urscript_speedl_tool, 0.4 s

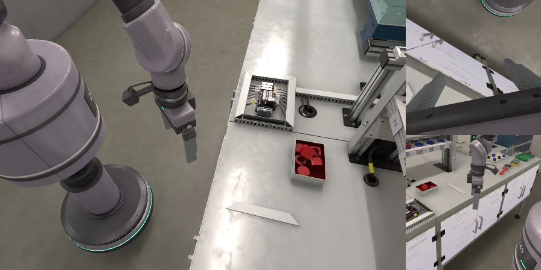R -74 493 369, 0 100 0, -51 0 86, 110. Camera 576, -3 79 61, 100 3 0

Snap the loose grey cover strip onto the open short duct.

speedl(in_tool([-0.020, -0.061, 0.002, 0.00, 0.00, 0.17]), a=5)
rq_move(93)
